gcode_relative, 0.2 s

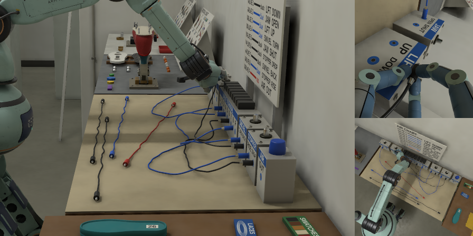R 668 266 901, 36 85 -37, 31 27 91, 8, tips 0 -12 145, 11 6 144, -10 7 145. Base. Camera 401 -1763 1344, 7 96 -28, 100 -6 2

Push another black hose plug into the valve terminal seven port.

G91 G1 X-7.7 Y-3.7 Z4.4 A0.9 B0.5 C-2.0 S0.0
M100 (thumb) 0.0 -5.7 3.8
M100 (index) 6.6 4.0 6.6
M100 (middle) -6.2 3.8 6.0
